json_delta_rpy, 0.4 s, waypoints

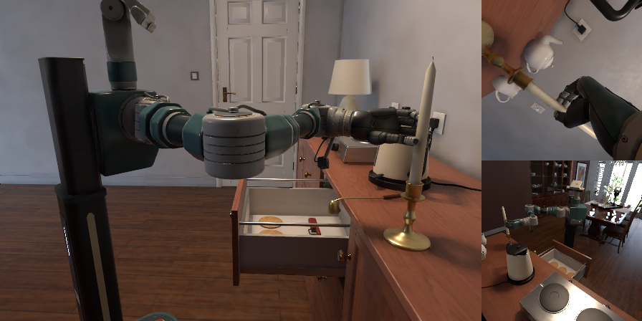R 377 -652 459, -31 -95 0, 95 -31 -8, 14, tips 14 31 124, 21 60 126, 4 60 125, -13 56 121, -28 57 109. Camera -266 -869 590, 62 73 -27, 76 -65 -1

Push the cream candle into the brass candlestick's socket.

{"arm": {"position": {"x": 0.4, "y": -0.1, "z": -17.7}, "rotation": {"roll": 0.0, "pitch": 0.1, "yaw": 0.0}, "grip": 0.00, "thumb": {"thumb_x": -0.9, "thumb_y": 19.9, "thumb_z": -6.0}, "index": {"index_x": -1.0, "index_y": -13.0, "index_z": -4.0}, "middle": {"middle_x": 0.8, "middle_y": -2.9, "middle_z": -1.0}, "ring": {"ring_x": 0.5, "ring_y": -3.5, "ring_z": -1.5}, "little": {"little_x": 0.1, "little_y": 0.0, "little_z": 0.0}}}
